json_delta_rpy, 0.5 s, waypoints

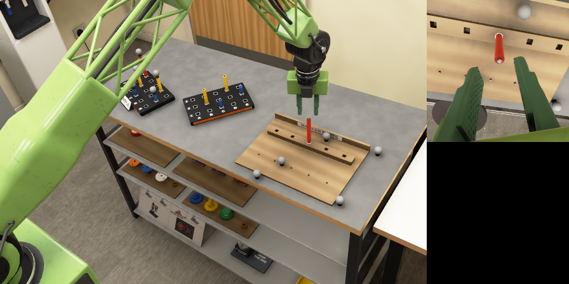R 938 -185 149, 0 0 -100, 42 -91 0, 36. Base. Camera 32 -697 1034, 51 53 -68, 61 -78 -15

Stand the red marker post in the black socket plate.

{"arm": {"position": {"x": 2.2, "y": -1.9, "z": -51.8}}}
